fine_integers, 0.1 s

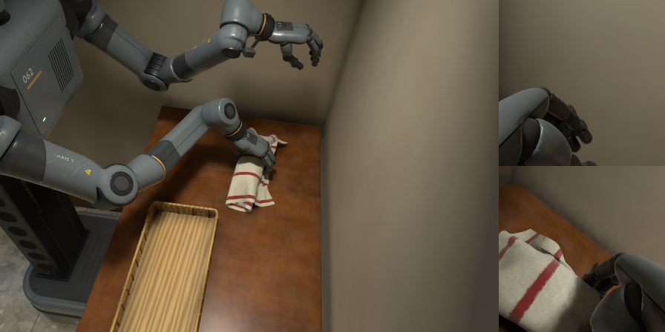R 596 129 32, 0 0 -100, 100 -4 0, 74, tips 17 -1 124, 27 90 125, 6 88 125, -16 86 121. L 696 228 344, 48 15 -86, -85 -14 -50, 21, tips 16 -28 123, 25 -65 125, 6 -65 124, -14 -66 121. Base. Camera 609 -643 943, -2 64 -77, 99 12 8
59570,12875,3179,22698,21703,-21,7377,1740,-144,12441,2749,9000,12534,560,8765,12485,-1607,8584,12120,69644,22835,34353,-20530,17100,-3911,2061,1648,-2792,12316,2512,-6482,12499,560,-6523,12427,-1423,-6552,12115,0,0,0

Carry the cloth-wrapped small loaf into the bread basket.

59566,12943,4596,22699,21696,-30,5912,1720,719,12547,2711,8725,12557,560,8291,12421,-1577,8450,12117,69615,22801,34343,-20526,17101,-3912,2101,1657,-2755,12286,2523,-6474,12501,560,-6516,12430,-1380,-6473,12118,0,0,-2
